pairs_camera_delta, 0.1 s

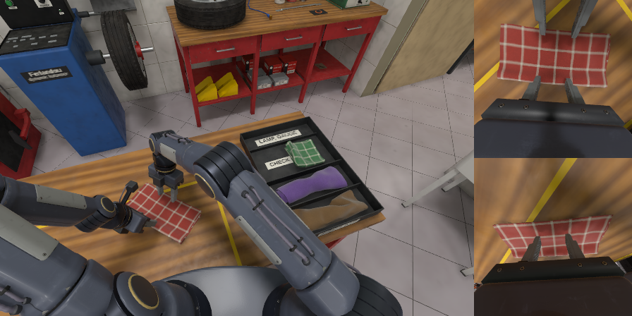R -250 132 791, -15 80 58, 88 37 -29, 49. L -302 203 734, 17 32 93, 88 37 -29, 49. Base. Head 0 52. Camera 756, 0 -61 -79

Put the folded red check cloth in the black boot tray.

R: position x=+0 y=+1 z=+1 rotation rx=-0.1 ry=+0.1 rz=+0.1 grip=+1 | L: position x=+0 y=+1 z=+1 rotation rx=-0.2 ry=-0.1 rz=-0.2 | base forward=+0 left=+0 turn_left=+0.0
